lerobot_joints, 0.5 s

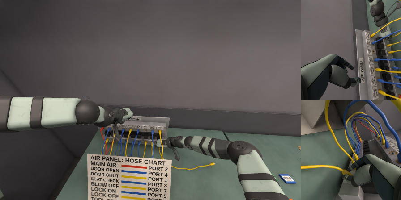R joints 85 21 51 77 1 -11 -120, 549 -12 888, 32 13 -94, 0 99 14, 4, tips 12 27 104, 14 48 106, 6 38 53, -8 36 47. L joints 154 36 41 128 43 11 -54, 497 180 1202, 35 32 -88, -77 63 -8, 17, tips 12 -19 105, 13 -60 105, 5 -36 62, -8 -34 55. Torso joints 846. Base. Camera 143 10 1596, 81 9 -58, 11 -99 0
{"right_j1.pos": 85.0, "right_j2.pos": 21.4, "right_j3.pos": 51.3, "right_j4.pos": 76.9, "right_j5.pos": 1.2, "right_j6.pos": -10.9, "right_j7.pos": -119.9, "right_grip.pos": 4, "right_thumb_x.pos": 12.5, "right_thumb_y.pos": 26.8, "right_thumb_z.pos": 103.9, "right_index_x.pos": 13.6, "right_index_y.pos": 48.2, "right_index_z.pos": 105.6, "right_middle_x.pos": 5.6, "right_middle_y.pos": 37.6, "right_middle_z.pos": 52.9, "right_ring_x.pos": -8.2, "right_ring_y.pos": 35.8, "right_ring_z.pos": 47.2, "left_j1.pos": 154.4, "left_j2.pos": 36.4, "left_j3.pos": 40.6, "left_j4.pos": 128.4, "left_j5.pos": 43.0, "left_j6.pos": 11.5, "left_j7.pos": -54.5, "left_grip.pos": 21, "left_thumb_x.pos": 12.5, "left_thumb_y.pos": -18.7, "left_thumb_z.pos": 104.7, "left_index_x.pos": 12.5, "left_index_y.pos": -60.1, "left_index_z.pos": 105.4, "left_middle_x.pos": 5.1, "left_middle_y.pos": -36.4, "left_middle_z.pos": 62.1, "left_ring_x.pos": -8.3, "left_ring_y.pos": -33.7, "left_ring_z.pos": 55.1, "t1.pos": 845.8, "forward.pos": 0.0, "left.pos": 0.0, "turn_left.pos": 0.0}

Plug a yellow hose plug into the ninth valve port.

{"right_j1.pos": 84.9, "right_j2.pos": 20.8, "right_j3.pos": 51.4, "right_j4.pos": 75.7, "right_j5.pos": 1.2, "right_j6.pos": -11.7, "right_j7.pos": -119.7, "right_grip.pos": 1, "right_thumb_x.pos": 13.7, "right_thumb_y.pos": 36.6, "right_thumb_z.pos": 101.0, "right_index_x.pos": 15.1, "right_index_y.pos": 38.2, "right_index_z.pos": 102.2, "right_middle_x.pos": 5.6, "right_middle_y.pos": 37.6, "right_middle_z.pos": 52.8, "right_ring_x.pos": -8.2, "right_ring_y.pos": 35.8, "right_ring_z.pos": 47.1, "left_j1.pos": 154.4, "left_j2.pos": 36.4, "left_j3.pos": 40.6, "left_j4.pos": 128.4, "left_j5.pos": 43.0, "left_j6.pos": 11.5, "left_j7.pos": -54.5, "left_grip.pos": 22, "left_thumb_x.pos": 12.2, "left_thumb_y.pos": -18.5, "left_thumb_z.pos": 104.8, "left_index_x.pos": 12.5, "left_index_y.pos": -60.1, "left_index_z.pos": 105.4, "left_middle_x.pos": 5.0, "left_middle_y.pos": -36.2, "left_middle_z.pos": 62.8, "left_ring_x.pos": -8.5, "left_ring_y.pos": -33.8, "left_ring_z.pos": 54.3, "t1.pos": 845.8, "forward.pos": -0.1, "left.pos": 0.0, "turn_left.pos": 0.0}
